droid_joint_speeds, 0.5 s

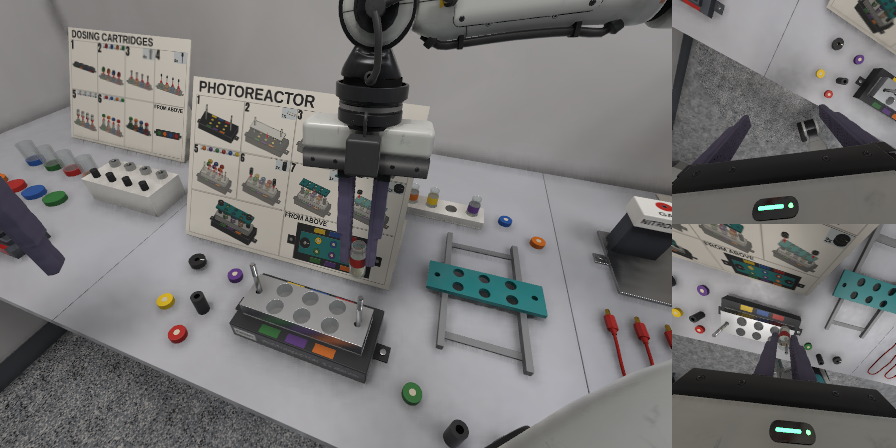R joints 128 44 -118 109 -53 82 92, 379 -175 151, -17 11 -98, -60 -80 1, 21. L joints 109 41 -91 87 -76 101 -141, 495 225 186, 0 0 -100, -15 -99 0, 128. Torso joints 254. Base. Head -25 43. Camera 145 -35 449, 67 -31 -68, -42 -91 0

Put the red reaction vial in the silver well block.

[-0.08, -0.13, -0.06, 0.09, -0.05, -0.23, 0.16, 1.00, 0.00, 0.00, 0.00, 0.00, 0.00, 0.00, 0.00, 0.00, 0.001, 0.000, 0.000, 0.000, 0.00, 0.00]
